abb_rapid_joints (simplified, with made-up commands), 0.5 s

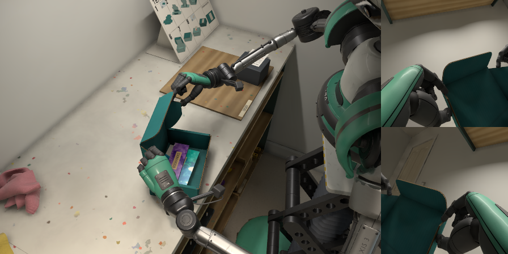R joints 38 62 -67 100 44 28 28, 508 -119 188, 49 71 -50, 48 26 84, 13, tips 11 28 124, 16 67 125, 6 44 71, -10 40 64, -21 39 58. L joints 6 41 -21 101 147 -26 -95, 507 122 186, 49 -71 -51, -48 27 -83, 13, tips 9 -28 123, 16 -68 125, 6 -44 71, -10 -40 63, -21 -39 57. Torso joints 332. Base. Camera 297 708 906, 14 -70 -70, -98 -22 2
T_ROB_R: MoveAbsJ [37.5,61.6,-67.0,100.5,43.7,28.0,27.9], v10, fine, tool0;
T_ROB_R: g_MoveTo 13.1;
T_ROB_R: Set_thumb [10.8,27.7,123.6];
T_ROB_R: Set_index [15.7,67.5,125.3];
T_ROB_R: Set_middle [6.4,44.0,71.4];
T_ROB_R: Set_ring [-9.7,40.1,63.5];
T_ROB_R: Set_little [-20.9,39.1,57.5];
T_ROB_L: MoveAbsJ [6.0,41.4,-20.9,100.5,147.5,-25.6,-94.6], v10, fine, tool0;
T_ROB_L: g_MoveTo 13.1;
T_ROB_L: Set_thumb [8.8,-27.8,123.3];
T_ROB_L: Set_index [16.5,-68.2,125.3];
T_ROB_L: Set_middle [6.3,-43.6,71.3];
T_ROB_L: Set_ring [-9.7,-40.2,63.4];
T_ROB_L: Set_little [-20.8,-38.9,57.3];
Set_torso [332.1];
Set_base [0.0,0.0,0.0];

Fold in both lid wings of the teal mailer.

T_ROB_R: MoveAbsJ [18.2,55.2,-49.9,105.7,70.8,26.3,1.5], v200, fine, tool0;
T_ROB_R: g_MoveTo 13.5;
T_ROB_R: Set_thumb [15.8,27.7,123.5];
T_ROB_R: Set_index [14.9,66.7,124.6];
T_ROB_R: Set_middle [6.5,44.1,69.5];
T_ROB_R: Set_ring [-9.6,41.3,62.1];
T_ROB_R: Set_little [-21.1,39.4,56.5];
T_ROB_L: MoveAbsJ [-5.0,25.8,-10.8,105.7,138.1,-16.2,-89.2], v150, fine, tool0;
T_ROB_L: g_MoveTo 12.6;
T_ROB_L: Set_thumb [14.9,-26.9,123.5];
T_ROB_L: Set_index [15.0,-66.5,124.6];
T_ROB_L: Set_middle [6.3,-43.6,67.4];
T_ROB_L: Set_ring [-9.6,-41.2,59.6];
T_ROB_L: Set_little [-20.8,-40.7,55.0];
Set_base [0.0,-0.1,0.0];
